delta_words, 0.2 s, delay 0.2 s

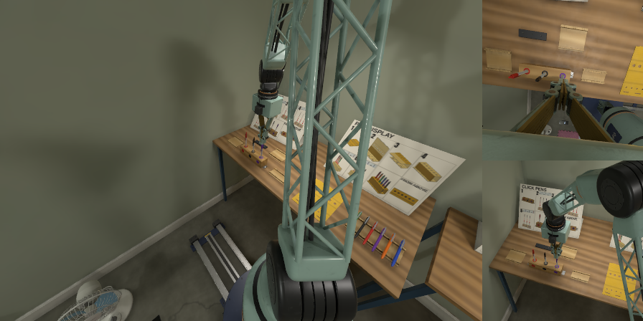R 119 506 727, 0 100 0, 63 0 -78, 0. Camera 684, 0 67 74, 100 0 0

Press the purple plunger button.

R down 4
